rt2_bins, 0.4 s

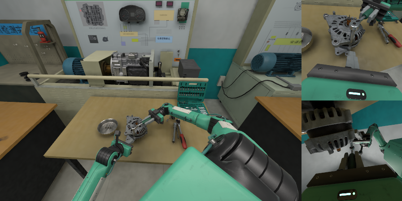R 528 -374 150, 5 100 -1, -100 5 2, 21. L 503 -239 97, 32 -75 -57, -92 -39 0, 0. Camera 119 -61 735, 59 -52 -62, -67 -75 0

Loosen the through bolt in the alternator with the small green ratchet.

0 128 128 126 128 128 128 255 128 128 128 128 128 128 255
